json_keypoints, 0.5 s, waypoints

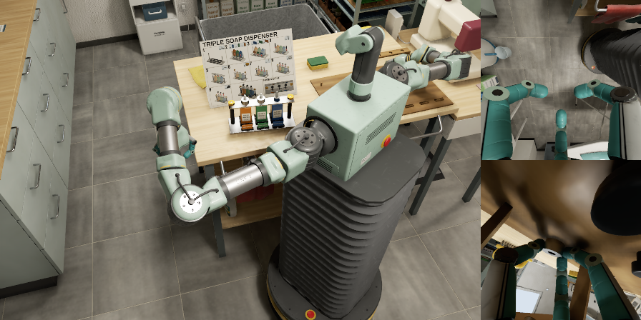R 306 -764 27, 67 -11 -73, 16 99 0, 21, tips 0 -36 148, 8 6 147, -7 6 147. L 321 458 315, 0 0 -100, 0 -100 0, 44, tips 0 30 132, 26 -15 133, -26 -15 133. Base. Camera -440 865 1231, 51 -44 -74, -69 -72 -4
{"right": {"points": [225.5, -750.4, 114.4, 303.1, -783.9, 26.8, 309.7, -743.4, 26.7], "thumb": [0.0, -36.5, 148.4], "index": [7.6, 6.4, 147.4], "middle": [-6.9, 6.2, 147.0]}, "left": {"points": [320.5, 458.6, 434.9, 320.5, 426.4, 315.0, 320.7, 490.4, 314.9], "thumb": [0.0, 30.0, 132.3], "index": [26.1, -14.7, 132.6], "middle": [-26.3, -14.6, 132.8]}, "base": [0.0, 0.0, 0.000]}

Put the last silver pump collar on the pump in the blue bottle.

{"right": {"points": [191.2, -732.8, 147.4, 269.8, -759.2, 59.7, 274.1, -733.0, 59.6], "thumb": [0.0, -24.8, 145.6], "index": [8.5, 3.4, 147.1], "middle": [-3.3, -3.2, 143.3]}, "left": {"points": [320.3, 458.3, 435.2, 320.2, 426.1, 315.3, 320.5, 489.8, 315.1], "thumb": [0.0, 29.5, 132.3], "index": [26.2, -14.8, 132.5]}}
